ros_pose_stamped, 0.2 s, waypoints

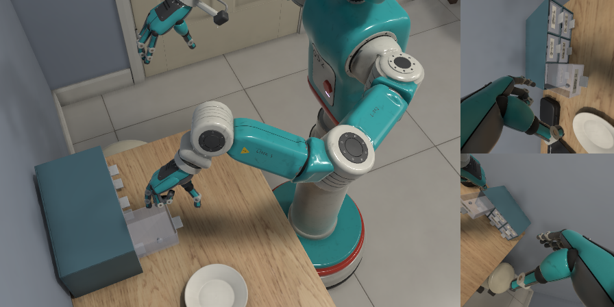R 415 14 297, 0 0 -100, 100 0 0, 63, tips 10 -8 81, 14 69 82, 3 70 83, -8 70 80, -19 69 68. L 490 207 167, 6 37 -93, -90 42 11, 47, tips 10 7 79, 10 -70 80, 4 -28 49, -7 -27 44, -14 -26 39. Camera 555 582 842, -23 -52 -82, -92 40 0
right_pose: {position: {x: 0.4153, y: 0.0145, z: 0.2974}, orientation: {x: 0.707, y: 0.707, z: -0.002, w: 0.000}}
right_gripper: {position: 0.0634}
right_thumb: {thumb_x: 0.0098, thumb_y: -0.0076, thumb_z: 0.0813}
right_index: {index_x: 0.0139, index_y: 0.0694, index_z: 0.0821}
right_middle: {middle_x: 0.0026, middle_y: 0.0698, middle_z: 0.0827}
right_ring: {ring_x: -0.0083, ring_y: 0.0701, ring_z: 0.0803}
right_little: {little_x: -0.0186, little_y: 0.0686, little_z: 0.0676}
left_pose: {position: {x: 0.4899, y: 0.2070, z: 0.1668}, orientation: {x: -0.516, y: 0.834, z: 0.145, w: 0.127}}
left_gripper: {position: 0.0466}
left_thumb: {thumb_x: 0.0101, thumb_y: 0.0074, thumb_z: 0.0792}
left_index: {index_x: 0.0104, index_y: -0.0698, index_z: 0.0797}
left_middle: {middle_x: 0.0044, middle_y: -0.0285, middle_z: 0.0492}
left_ring: {ring_x: -0.0066, ring_y: -0.0267, ring_z: 0.0439}
left_little: {little_x: -0.0143, little_y: -0.0256, little_z: 0.0389}

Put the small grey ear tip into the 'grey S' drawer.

right_pose: {position: {x: 0.4154, y: 0.0144, z: 0.2973}, orientation: {x: 0.707, y: 0.707, z: -0.002, w: 0.000}}
left_pose: {position: {x: 0.4707, y: 0.2128, z: 0.1711}, orientation: {x: -0.516, y: 0.834, z: 0.146, w: 0.126}}
left_gripper: {position: 0.0462}
left_thumb: {thumb_x: 0.0104, thumb_y: 0.0073, thumb_z: 0.0789}
left_middle: {middle_x: 0.0044, middle_y: -0.0285, middle_z: 0.0493}
left_ring: {ring_x: -0.0066, ring_y: -0.0267, ring_z: 0.0440}
left_little: {little_x: -0.0141, little_y: -0.0256, little_z: 0.0390}
